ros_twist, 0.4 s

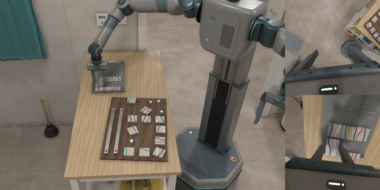R 455 -654 44, 0 0 -100, -71 70 0, 54. L 539 487 477, 0 0 -100, 0 -100 0, 128. Base. Camera 1397 626 1262, -56 -52 -65, -68 73 0

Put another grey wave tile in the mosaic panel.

right_twist: {linear: {x: -0.001, y: -0.001, z: -0.016}, angular: {x: 0.00, y: 0.00, z: 0.00}}
right_gripper: {position: 0.046}
left_twist: {linear: {x: 0.000, y: 0.000, z: 0.000}, angular: {x: 0.00, y: 0.00, z: 0.00}}
left_gripper: {position: 0.128}
cmd_vel: {linear: {x: 0.000, y: 0.000}, angular: {z: 0.000}}
